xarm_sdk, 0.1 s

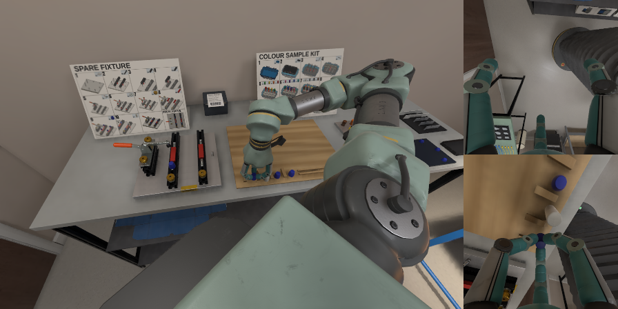R 281 -345 54, 0 0 -100, -75 66 0, 13, tips 0 -14 146, 11 6 146, -14 8 146. L 307 332 324, 0 0 -100, 0 -100 0, 142, tips 0 82 147, 71 -41 147, -71 -41 147. Base. Head -43 49. Camera 81 -53 552, 48 -45 -75, -68 -74 0
right.set_servo_cartesian([281.4, -345.3, 54.2, 179.8, 0.0, -131.4])
right.set_gripper_position(76)
right.move_thumb(0.0, -13.6, 146.1)
right.move_index(11.4, 6.3, 145.9)
right.move_middle(-14.3, 8.0, 146.2)
left.set_servo_cartesian([307.0, 332.2, 323.5, 179.9, 0.0, 0.1])
left.set_gripper_position(850)
left.move_thumb(0.0, 82.0, 146.6)
left.move_index(71.1, -41.0, 146.5)
left.move_middle(-71.1, -41.0, 146.5)
base.move(0.0, 0.0, 0.0)
head.move(-42.6, 48.8)

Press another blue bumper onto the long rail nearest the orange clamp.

right.set_servo_cartesian([280.7, -345.6, 68.0, 179.7, -0.1, -131.4])
right.set_gripper_position(2)
right.move_thumb(0.0, 0.2, 138.9)
right.move_index(-5.5, -2.8, 135.0)
right.move_middle(3.8, -2.5, 135.0)
left.set_servo_cartesian([306.9, 332.1, 323.6, 179.9, 0.0, 0.1])
base.move(0.1, 0.0, 0.0)
